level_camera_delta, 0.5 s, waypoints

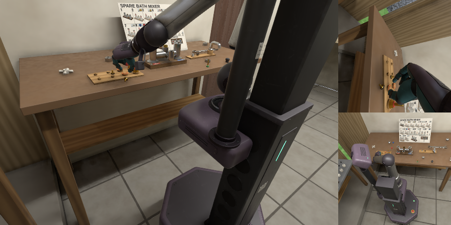R -163 254 716, -8 81 59, -98 -16 9, 11, tips 15 29 124, 15 65 125, 6 44 74, -10 41 66, -22 40 59. Base. Camera 1151, 3 53 85, 100 -5 0

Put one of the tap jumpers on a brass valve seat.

R497544511553510495500t500500500i500500500m500500500r500500500l500499500 B500500500
